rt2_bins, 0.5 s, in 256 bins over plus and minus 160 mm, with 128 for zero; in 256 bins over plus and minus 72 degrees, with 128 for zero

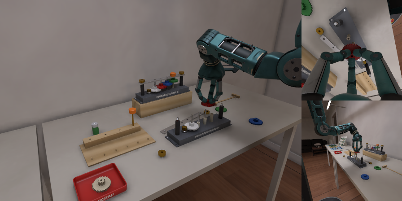R 406 21 936, 0 -1 -100, -56 83 -1, 10, tips 0 -11 151, 11 6 151, -13 8 152. Base. Camera -151 546 1257, 83 -39 -40, -44 -90 -3

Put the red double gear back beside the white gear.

0 126 162 117 128 128 128 255 127 128 129 128 128 128 128 128 128 128 128 128
